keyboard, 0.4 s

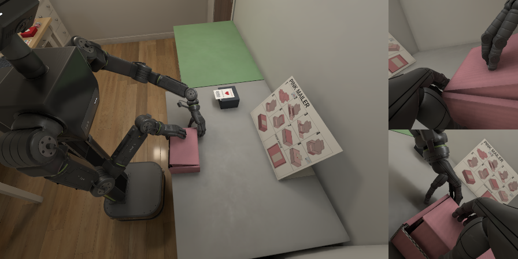R -115 781 489, 12 99 3, 96 -12 24, 74, tips 13 -3 105, 18 83 105, 4 84 105, -10 82 102, -23 79 90. L -22 829 544, -25 85 -47, -67 20 72, 73, tips 12 4 104, 18 -81 106, 3 -82 105, -11 -83 102, -23 -81 89. Base. Camera 867, -2 83 56, 100 3 0

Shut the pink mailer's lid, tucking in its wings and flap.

R> a3 f14 z2 thumb -1 -1 0 middle -1 2 1 ring 0 2 0 little 0 1 0 L> x1
